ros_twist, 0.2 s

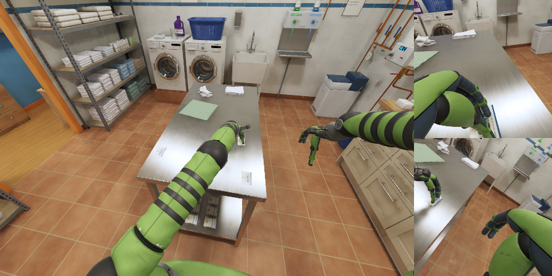R 619 -319 237, 0 0 -100, 100 0 0, 118, tips 15 -28 141, 23 110 144, 6 110 144. L 890 -68 20, 11 -41 -91, -98 -18 -4, 26, tips 14 -21 147, 23 -61 143, 6 -62 145. Camera 56 14 750, 73 14 -66, 19 -98 0

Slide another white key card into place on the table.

right_twist: {linear: {x: 0.000, y: 0.000, z: 0.000}, angular: {x: 0.00, y: 0.00, z: 0.00}}
right_gripper: {position: 0.118}
right_thumb: {thumb_x: 0.000, thumb_y: 0.000, thumb_z: 0.000}
right_index: {index_x: 0.000, index_y: 0.000, index_z: 0.000}
right_middle: {middle_x: 0.000, middle_y: 0.000, middle_z: 0.000}
left_twist: {linear: {x: 0.009, y: -0.045, z: -0.001}, angular: {x: 0.00, y: 0.00, z: 0.00}}
left_gripper: {position: 0.028}
left_thumb: {thumb_x: 0.000, thumb_y: 0.000, thumb_z: 0.000}
left_index: {index_x: 0.000, index_y: 0.000, index_z: 0.000}
left_middle: {middle_x: 0.000, middle_y: 0.000, middle_z: 0.000}
